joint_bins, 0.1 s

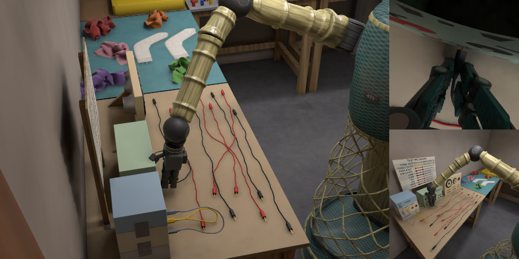R joints 119 20 22 81 -52 -42 57, 905 -280 45, 14 -8 -99, -43 -90 1, 13. Torso joints 621. Base. Camera 1555 804 1193, -47 -66 -59, -80 60 -3

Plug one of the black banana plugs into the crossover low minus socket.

128 126 126 127 127 129 130 0 128 128 128 128
